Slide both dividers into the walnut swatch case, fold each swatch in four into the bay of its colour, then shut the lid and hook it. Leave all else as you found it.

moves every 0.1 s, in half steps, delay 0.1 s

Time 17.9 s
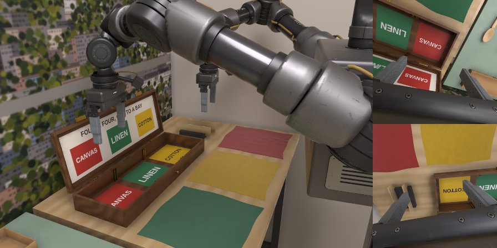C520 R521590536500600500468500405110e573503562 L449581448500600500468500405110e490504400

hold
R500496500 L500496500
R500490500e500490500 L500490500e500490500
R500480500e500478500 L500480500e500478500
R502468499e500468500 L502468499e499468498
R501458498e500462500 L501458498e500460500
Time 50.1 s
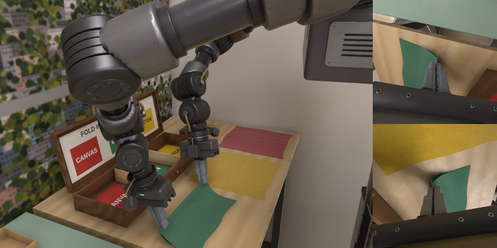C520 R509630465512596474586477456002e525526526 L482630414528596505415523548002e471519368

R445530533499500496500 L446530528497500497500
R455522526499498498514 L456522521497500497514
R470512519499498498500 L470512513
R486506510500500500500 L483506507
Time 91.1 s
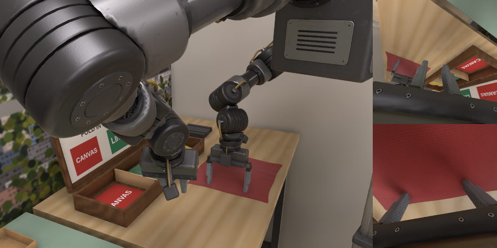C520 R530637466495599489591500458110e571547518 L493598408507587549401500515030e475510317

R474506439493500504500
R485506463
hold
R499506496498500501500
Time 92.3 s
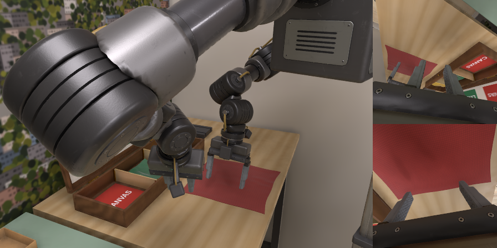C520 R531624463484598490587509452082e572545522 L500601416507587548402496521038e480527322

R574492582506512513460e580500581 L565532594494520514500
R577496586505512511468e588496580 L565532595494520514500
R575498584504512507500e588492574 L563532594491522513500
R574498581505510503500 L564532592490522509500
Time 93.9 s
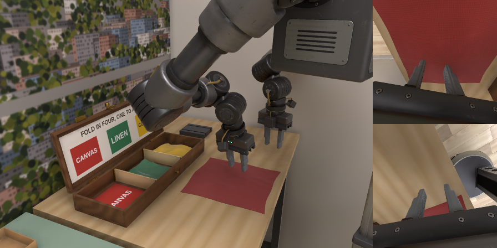C520 R579622517505600505573500432038e608527559 L541622476517597519427500568038e483552423

hold
hold
L501500502
L499500502
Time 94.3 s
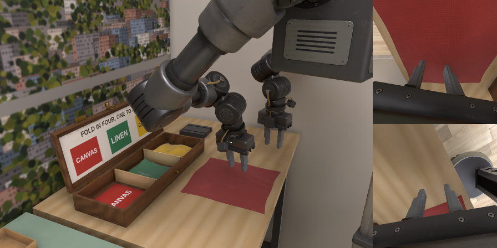C520 R579622517505600505573500432038e607527559 L541622476517597519427500568038e483552423

R498502499
hold
R500500500
hold
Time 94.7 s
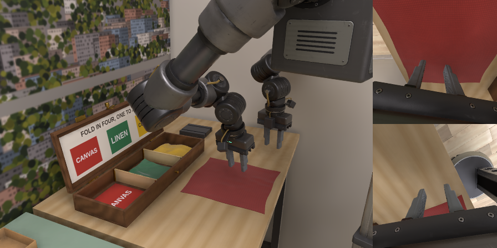C520 R579622517505600505573500432038e607527559 L541622476517597519427500568038e483552423

hold
B500500504
B500500517
B500500535
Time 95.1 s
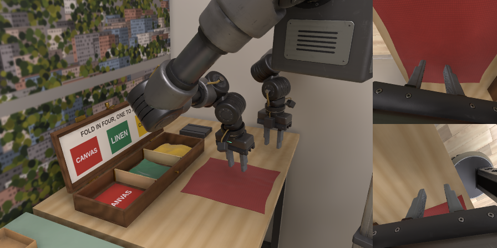C520 R577622517505600505575500433038e605527559 L540622475517597519425500567038e483552420

B500500551
R495500497 L497500497 B500500560
L497500497500498500500 B500500563
B500500562
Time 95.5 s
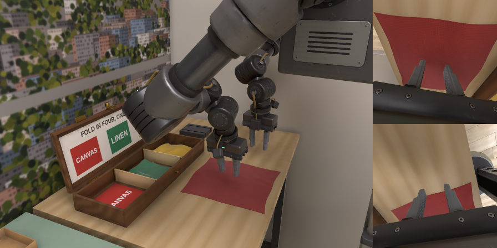C520 R560622512504600506585500447038e580527558 L530622464513597522415500552038e484552401

B500500553
B500500539
B500500521
R502500501
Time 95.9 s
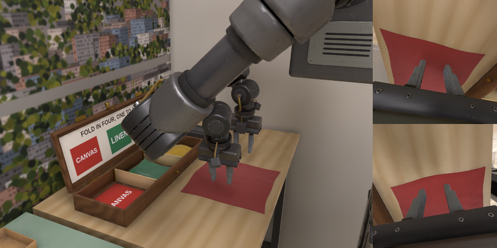C520 R549622507503600507591500458038e563527555 L525622456510597523409500541038e487552387

L503500503500502500500
hold
hold
hold
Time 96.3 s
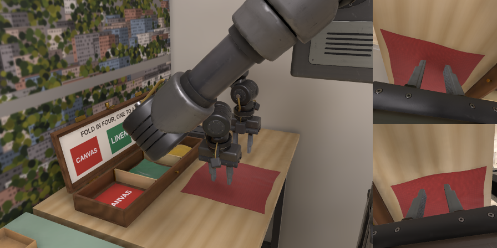C520 R549622507503600507591500458038e563527555 L526622456511597523409500542038e487552387

hold
R501526498489502505500 L499526498494502502500
R505550496476502511500 L499550498489502505500
R509562502473504514500 L502560499487502506500
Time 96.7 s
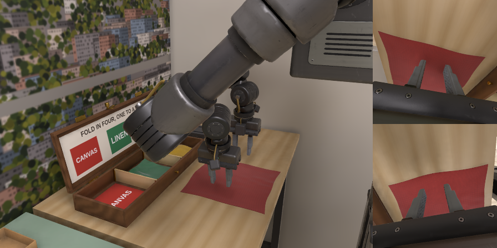C520 R549627506500600499590499457038e571530558 L525627456509598520410500543038e489553389

R505556503475502514500 L502554501489502505500
R502544501484502509500 L500544500493502504500
R498528499 L497530497
R498516499 L496516495
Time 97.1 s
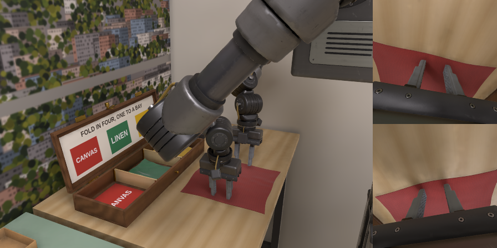C520 R550636507494599488590500456038e582534561 L525636456507599514410500544038e492555392

R499506498500500500462 L497506497500500500462
R502504501
L499504498
hold
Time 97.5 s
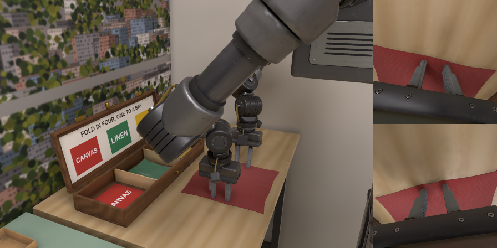C520 R550637507494599488590500456017e582534561 L525637456507599514410500544019e492556392

R501504502500500500500
hold
hold
R504480499499500498500 L501480496506500498500
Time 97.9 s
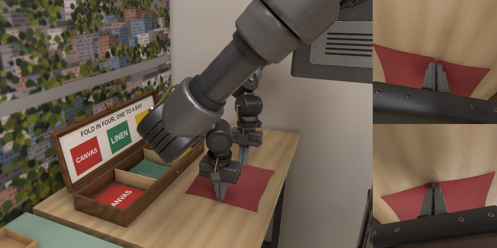C520 R550637507494599488590500456002e583534561 L525637456507599514410500544002e492556392

R508456498499500496500 L505456494509500495500
R509432495499500496500e489460520 L508432493514500492500
R513422494498500494500 L512422492516500491500
R519418492498498492500 L516418489518500491500
